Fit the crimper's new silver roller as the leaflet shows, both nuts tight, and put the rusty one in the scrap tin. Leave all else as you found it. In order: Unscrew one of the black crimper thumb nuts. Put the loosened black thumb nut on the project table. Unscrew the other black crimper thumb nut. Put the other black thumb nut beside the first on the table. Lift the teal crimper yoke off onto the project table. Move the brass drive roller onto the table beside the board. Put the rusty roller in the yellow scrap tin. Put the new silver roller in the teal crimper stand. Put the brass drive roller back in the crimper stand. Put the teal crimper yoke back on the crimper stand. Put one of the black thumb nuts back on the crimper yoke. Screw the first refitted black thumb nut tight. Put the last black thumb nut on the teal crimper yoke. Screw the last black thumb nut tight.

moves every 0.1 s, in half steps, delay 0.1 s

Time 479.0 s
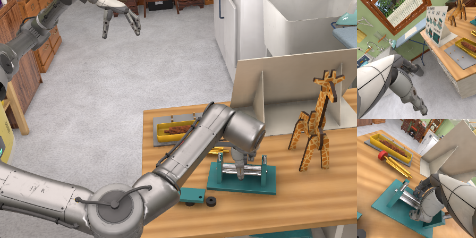C533 R531678453500600500519500598043t514521634i526581636m507581635r489543571e461634372 L437623585500600500402500482104t509510633i525388635m506387635r489387631e345625607

R499450499
R497442500
R500438500501500499500
R501440499
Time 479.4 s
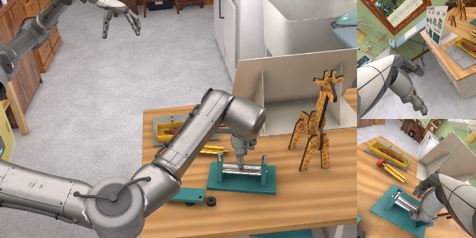C533 R531667453500600500519500598043t514521634i526581636m507581635r489543571e462629372 L437623585500600500402500482104t509510633i525388635m506387635r489387631e345625607

R499440499
R494446503
R487460510
R482476518
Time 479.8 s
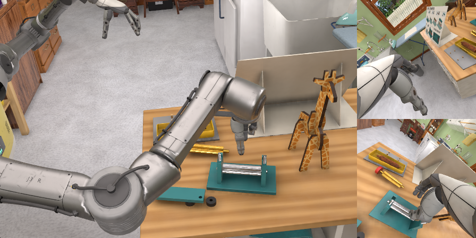C533 R530656454500600500519500598043t514521634i526581636m507581635r489543571e463623373 L437623585500600500402500482104t509510633i525388635m506387635r489387631e345625607

R473490527
R467500535500500503500e501498510
R460506542
R459504547
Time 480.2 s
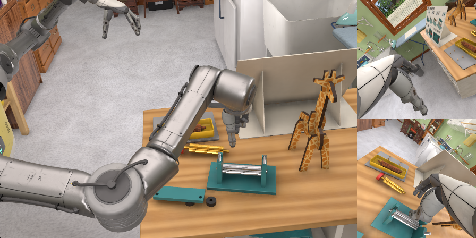C533 R524655462499600500519500598043t514521634i526581636m507581635r489543571e463623374 L437623585500600500402500482104t509510633i525388635m506387635r489387631e345625607

R459508544501498501500
R462510541501500504500
R465512541501500504500
R466512542
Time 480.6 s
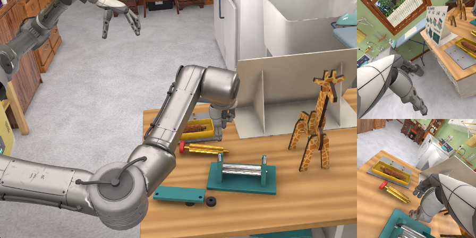C533 R516658471497600500519500598043t514521634i526581636m507581635r489543571e464625377 L437623585500600500402500482104t509510633i525388635m506387635r489387631e345625607

R465510544501500501500
R466508542501500501500
R469512537501500504500
R473518530
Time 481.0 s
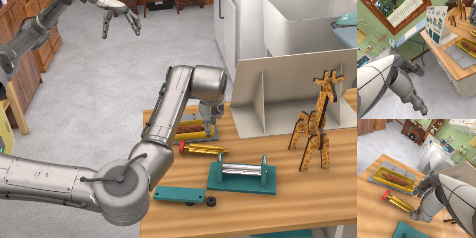C533 R510660481495600501519500598043t514521634i526581636m507581635r489543571e464628382 L437623585500600500402500482104t509510633i525388635m506387635r489387631e345625607

R479528521
R486536511
R493546504
R496552501
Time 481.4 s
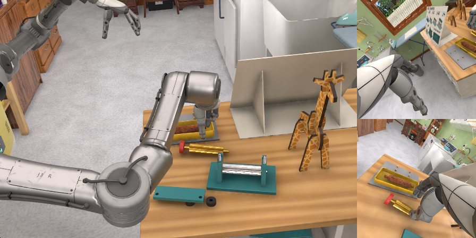C533 R507668484495600501519500598043t514521634i526581636m507581635r489543571e463633384 L437623585500600500402500482104t509510633i525388635m506387635r489387631e345625607

R497554500
R499554499
R497548497e494522503
R497540497e496516501
